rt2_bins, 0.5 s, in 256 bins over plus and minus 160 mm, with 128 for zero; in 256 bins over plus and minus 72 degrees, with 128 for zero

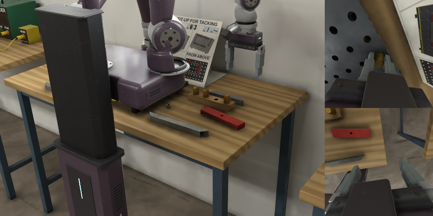R 245 -349 1118, -1 1 -100, 0 -100 -1, 94. L 450 224 925, 0 0 -100, 76 -65 0, 24. Base. Camera -872 -970 1603, 68 59 -44, 64 -77 -5

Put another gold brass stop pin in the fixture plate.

0 128 128 128 128 128 128 0 128 128 131 128 128 128 150 128 128 128
